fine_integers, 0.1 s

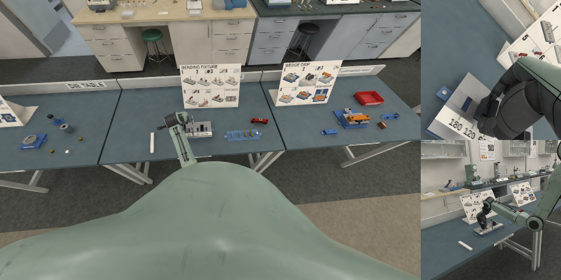R 618 235 61, 2 -13 -99, 98 18 0, 20, tips 20 28 148, 20 81 150, 8 54 76, -14 51 67. Camera 97 7 834, 49 5 -87, 10 -100 0
61786,23462,6150,19484,23277,-1348,2035,1952,2839,14833,2005,8147,15002,835,5422,7611,-1356,5135,6716

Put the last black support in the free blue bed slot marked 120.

61813,23370,5738,19558,23146,-1260,536,2076,4635,14374,2294,6269,14492,837,5383,7634,-1354,5139,6708
